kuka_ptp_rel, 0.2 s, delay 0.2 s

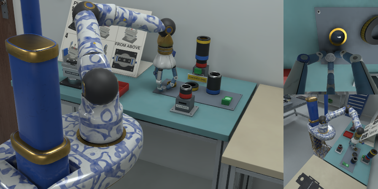R joints 116 -65 103 101 66 74 71, 511 124 871, -1 -1 -100, -21 -98 1, 25, tips 0 -22 146, 17 10 146, -18 10 147. Torso joints 505. Base. Camera -692 -869 1619, 65 61 -45, 69 -73 2

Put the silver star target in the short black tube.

PTP_REL {A1 0.04, A2 4.77, A3 -1.87, A4 2.17, A5 -4.58, A6 -0.10, A7 -14.20}
GRIP(10.5)
